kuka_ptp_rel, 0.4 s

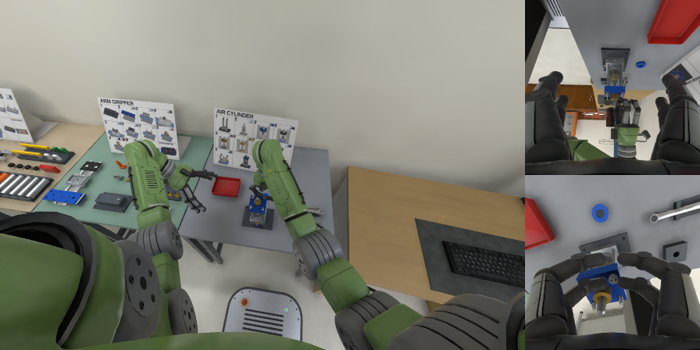R joints -31 9 46 52 130 135 -94, 502 54 153, 0 0 -100, -26 -97 0, 13, tips 18 -15 130, 18 14 130, -18 15 130, -18 -15 130. L joints 34 -11 76 35 142 165 -96, 450 281 201, 0 -65 -76, 100 0 0, 126, tips 18 74 147, 18 -74 147, -18 -74 147, -18 74 147. Torso joints 821. Base. Camera 106 13 838, 58 8 -81, 14 -99 0

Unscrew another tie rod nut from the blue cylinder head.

R: PTP_REL {A1 0.27, A2 -0.36, A3 -0.86, A4 1.96, A5 -0.72, A6 1.28, A7 8.85}
R: GRIP(15.5)
R: SET_ring({ring_x 0.0, ring_y 0.6, ring_z 0.9})
